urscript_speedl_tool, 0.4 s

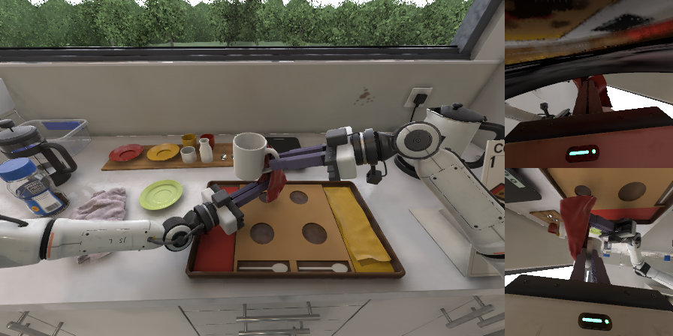R 57 284 375, -86 41 30, -33 -1 -94, 14. L 35 390 408, 79 0 61, -61 0 79, 2. Base. Head -3 39. Camera 469, 0 63 78, 100 0 0

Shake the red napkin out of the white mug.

speedl(in_tool([0.000, 0.000, 0.000, 0.00, 0.00, 0.00]), a=5) # right
rq_move(255) # right
speedl(in_tool([0.006, 0.002, -0.003, 0.00, 0.00, 0.00]), a=5) # left
rq_move(255) # left
set_base([0.000, 0.000, 0.000])
set_head([0.00, 0.00])
